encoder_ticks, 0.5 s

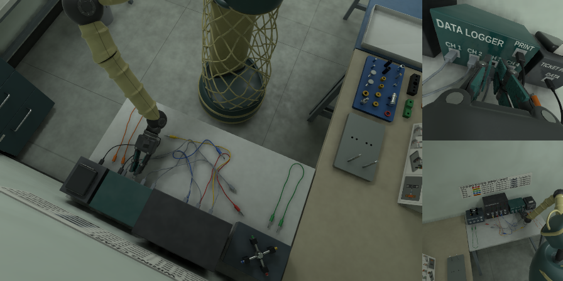R joints 107 73 18 100 -11 63 144, 648 -778 66, 68 -65 -33, -69 -72 0, 15. Torso joints 831. Base. Camera 983 -580 1175, -30 13 -95, 34 94 2
3266,2878,2250,3187,1926,2767,3682,15,831,0,0,2048

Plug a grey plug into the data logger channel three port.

3265,2876,2252,3179,1927,2761,3683,7,831,0,0,2048
